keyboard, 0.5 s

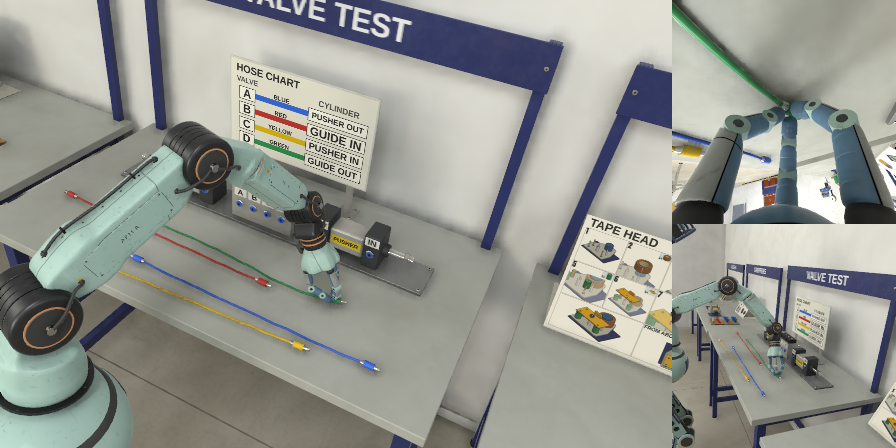R 96 1008 1036, 35 91 -21, 94 -33 12, 7, tips 0 -8 147, 17 7 146, -2 9 145. Base. Camera 1032, 6 60 80, 99 -11 0

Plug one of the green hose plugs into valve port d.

> a1 r3 w1 index 0 1 0 middle 1 2 1
